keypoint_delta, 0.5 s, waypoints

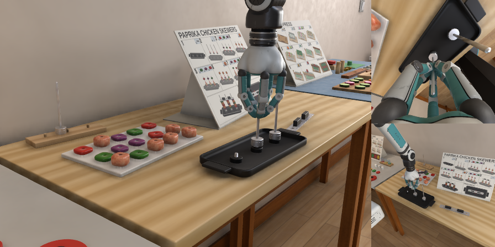R 168 231 874, 0 100 0, 58 0 -82, 2, tips 0 -9 146, 8 -3 146, 5 8 146, -6 8 146, -9 -2 146. Base. Camera 334, 0 29 96, 100 0 0

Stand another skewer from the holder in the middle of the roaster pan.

R502501499519499499479499503t500505497i495502497m497497498r503494496l505501497 B500500500
